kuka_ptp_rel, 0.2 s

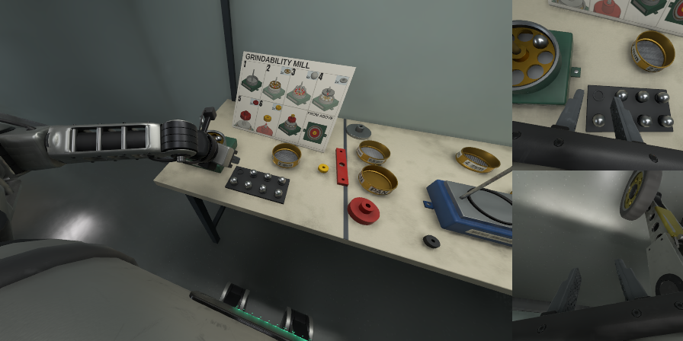R joints -39 15 6 78 -141 33 -55, 94 -328 488, 18 11 -98, -50 87 0, 50. L joints 54 68 -72 132 -143 65 62, 436 223 902, 62 -10 -78, -15 -99 1, 40. Torso joints 403. Base. Camera 113 25 1272, 61 21 -76, 33 -94 0

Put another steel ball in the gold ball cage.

L: PTP_REL {A1 -2.09, A2 3.12, A3 -1.45, A4 0.88, A5 -0.05, A6 -7.65, A7 -6.68}
